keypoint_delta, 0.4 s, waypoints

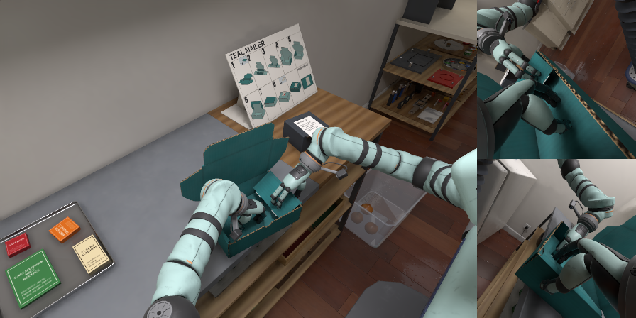R 134 673 542, -16 98 -9, -84 -19 -51, 45, tips 12 12 105, 18 69 106, 3 70 105. L 31 708 493, -9 99 7, -85 -4 -53, 36, tips 13 -15 104, 18 -64 105, 4 -63 105. Base. Camera 1575, 0 68 73, 100 0 0

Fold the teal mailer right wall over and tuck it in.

R496507498495496497529508517t501508498i500494499m500496499 L500506500495498497502500502t500500500i502495501m500500500
